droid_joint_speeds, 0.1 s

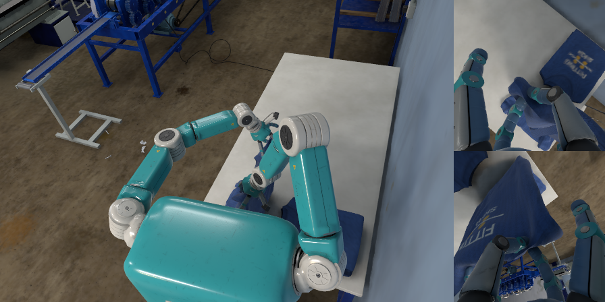R joints 145 18 -135 124 -19 -7 147, 343 13 401, 21 41 -89, 4 91 42, 1, tips 0 -9 121, 75 0 122, 0 6 120, -75 0 122. L joints 84 22 -69 59 -93 61 -48, 606 -20 403, 26 -42 -87, -23 -90 37, 2, tips 0 5 121, 76 0 122, 0 -10 120, -85 0 118. Torso joints 672. Base. Camera -340 -234 1425, 62 27 -74, 29 -95 -11

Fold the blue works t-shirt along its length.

[-0.14, -0.06, -0.17, 0.13, -0.04, -0.26, -0.12, 1.00, 0.000, 0.000, 0.000, 0.000, 0.000, 0.000, 0.000, 0.000, 0.000, 0.000, 0.000, 0.000, -0.09, -0.19, -0.02, -0.15, -0.04, -0.19, -0.05, 1.00, 0.000, 0.000, 0.000, 0.000, 0.000, 0.000, 0.000, 0.000, 0.000, 0.000, 0.000, 0.000, 0.000, 0.000, 0.000, 0.00]
